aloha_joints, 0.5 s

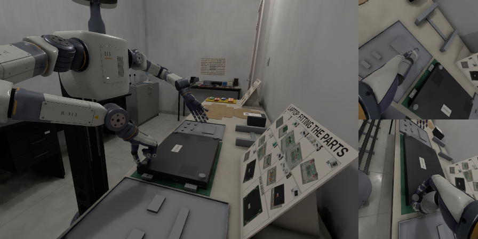R joints 56 71 -88 126 66 -36 -4, 383 -191 36, -1 1 -100, 49 87 0, 14, tips 14 26 124, 16 67 126, 7 44 70, -10 41 63, -21 41 57. L joints 6 78 -29 127 53 -43 129, 465 256 110, 30 -81 -50, -54 -58 61, 30, tips 57 -104 74, 27 -143 97, 4 -154 102, -18 -145 97, -40 -123 85. Torso joints 718. Base. Camera 688 -690 380, -31 90 -30, 94 33 3
[0.109, 1.354, -0.500, 2.216, 0.920, -0.745, 2.247, 0.31, 0.057, -0.104, 0.074, 0.027, -0.143, 0.097, 0.004, -0.154, 0.102, -0.018, -0.145, 0.097, -0.040, -0.123, 0.085, 0.972, 1.247, -1.530, 2.203, 1.147, -0.624, -0.062, 0.15, 0.014, 0.026, 0.124, 0.016, 0.067, 0.126, 0.007, 0.044, 0.070, -0.010, 0.041, 0.063, -0.021, 0.041, 0.057, 0.718, 0.000, 0.000, 0.000]

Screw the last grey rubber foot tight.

[0.110, 1.353, -0.500, 2.216, 0.921, -0.746, 2.247, 0.31, 0.057, -0.104, 0.074, 0.027, -0.143, 0.097, 0.004, -0.153, 0.103, -0.018, -0.145, 0.098, -0.040, -0.122, 0.085, 0.972, 1.247, -1.531, 2.203, 1.146, -0.624, -0.062, 0.00, 0.004, 0.038, 0.124, 0.027, 0.054, 0.124, 0.006, 0.044, 0.070, -0.010, 0.041, 0.062, -0.021, 0.041, 0.057, 0.718, 0.000, 0.000, 0.000]
